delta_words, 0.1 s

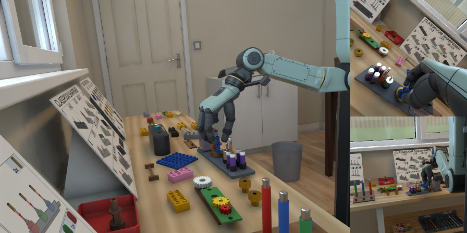R 110 256 812, -4 100 -1, -95 -4 -30, 21, tips 19 36 149, 31 74 150, 8 78 149, -14 50 71. Base. Camera 325, -2 21 98, 100 9 0

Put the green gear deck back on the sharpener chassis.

R right 0 open 9t501495500i500506500m500504500r500499507 B500500500
